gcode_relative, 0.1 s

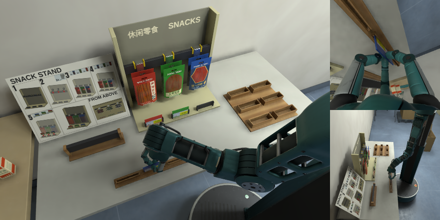R 442 -88 48, 30 16 -94, 48 83 30, 0, tips 0 -6 148, 9 5 150, -6 3 148. Base. Camera 329 202 765, 11 -61 -79, -99 -14 -3

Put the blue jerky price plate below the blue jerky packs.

G91 G1 X0.0 Y0.0 Z7.4 A0.0 B0.0 C0.0 S25.6
